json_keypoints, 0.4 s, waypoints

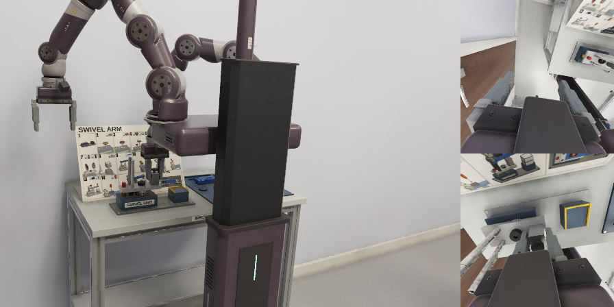R 298 132 110, 2 0 -100, 0 -100 0, 35. L 268 475 312, 0 1 -100, 0 -100 -1, 94. Base. Camera -1060 650 551, 83 -52 -23, -51 -86 7
{"right": {"points": [296.5, 131.9, 230.4, 298.5, 159.9, 110.5, 298.3, 104.5, 110.4]}, "left": {"points": [268.5, 474.0, 432.1, 268.2, 417.7, 311.8, 268.2, 531.7, 312.5]}, "base": [0.0, 0.0, 0.000]}

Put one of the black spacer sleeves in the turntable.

{"right": {"points": [297.2, 128.8, 273.2, 298.4, 157.5, 153.4, 298.2, 102.1, 153.0]}, "left": {"points": [268.3, 474.0, 432.2, 268.0, 417.7, 311.8, 268.0, 531.7, 312.5]}, "base": [0.1, 0.1, 0.000]}
